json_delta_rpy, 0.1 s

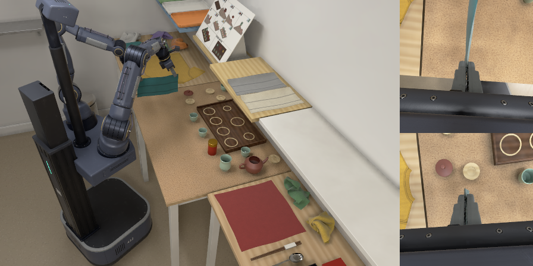R 605 -32 1013, 37 -20 -91, -47 -88 0, 2. L 429 70 1013, 37 -19 -91, -46 -89 0, 2. Base. Camera -546 -1242 1993, 57 49 -65, 67 -74 3

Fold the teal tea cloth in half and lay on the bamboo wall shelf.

{"right": {"position": {"x": -0.1, "y": -0.1, "z": 8.9}, "grip": 0.00}, "left": {"position": {"x": -0.1, "y": 0.0, "z": 9.0}, "grip": 0.00}}
